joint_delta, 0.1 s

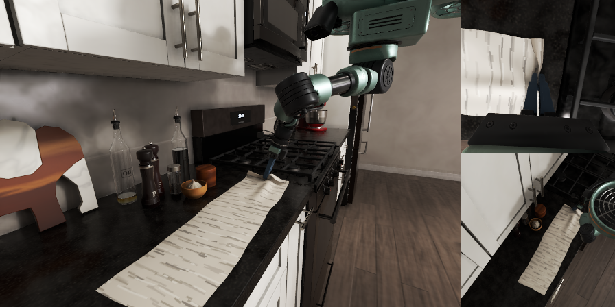R joints -68 84 119 137 136 73 -83, 384 1 937, 35 2 -94, 6 -100 0, 3. Torso joints 677. Camera 46 788 1246, 53 -81 -24, -84 -54 -3

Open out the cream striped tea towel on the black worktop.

R513493496498501512487523
